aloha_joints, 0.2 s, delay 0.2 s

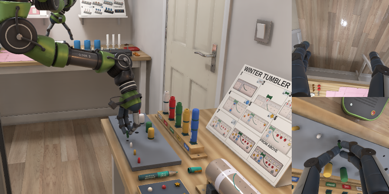R joints -9 -11 87 -37 -71 -92, 382 -226 42, -3 6 -100, -37 93 7, 0, tips 0 -9 145, 12 9 147, -12 4 145. L joints 65 32 64 -38 -110 -74, 253 741 238, 0 0 -100, -100 0 0, 126, tips 0 75 145, 12 -74 147, -12 -74 147. Torso joints 841. Base. Camera 72 -1178 519, 34 88 -33, 93 -36 2
[1.133, 0.551, 1.114, -0.669, -1.922, -1.288, 1.00, 0.000, 0.075, 0.145, 0.012, -0.074, 0.147, -0.012, -0.074, 0.147, -0.157, -0.201, 1.517, -0.653, -1.236, -1.598, 0.00, 0.000, -0.009, 0.145, 0.012, 0.009, 0.147, -0.012, 0.004, 0.145, 0.841, 0.000, 0.000, 0.000]

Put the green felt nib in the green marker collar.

[1.133, 0.551, 1.114, -0.669, -1.922, -1.288, 1.00, 0.000, 0.075, 0.145, 0.012, -0.074, 0.147, -0.012, -0.074, 0.147, -0.151, -0.186, 1.578, -0.638, -1.293, -1.651, 0.00, 0.000, -0.005, 0.144, 0.012, 0.003, 0.145, -0.012, 0.005, 0.145, 0.841, 0.000, 0.000, 0.000]
